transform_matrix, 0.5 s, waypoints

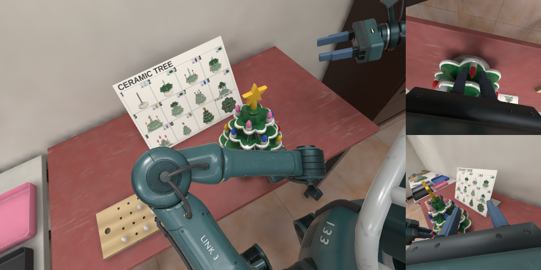R 484 -246 1111, 59 76 -26, 79 -61 0, 56. L 329 2 903, 43 -2 -90, 4 100 0, 26. Base. Camera 128 231 1518, 56 -13 -82, -43 -89 -15
right matrix: 0.154 0.792 0.591 0.484 0.204 -0.611 0.765 -0.246 0.967 0.003 -0.256 1.111; gripper: 0.056
left matrix: -0.903 0.042 0.428 0.329 0.037 0.999 -0.020 0.002 -0.429 -0.002 -0.903 0.903; gripper: 0.026
base: 0.000 0.000 0.000

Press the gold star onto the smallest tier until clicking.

right matrix: 0.153 0.792 0.591 0.484 0.205 -0.611 0.765 -0.246 0.967 0.004 -0.256 1.111
left matrix: -0.907 0.041 0.420 0.300 0.036 0.999 -0.021 0.009 -0.420 -0.004 -0.907 0.943
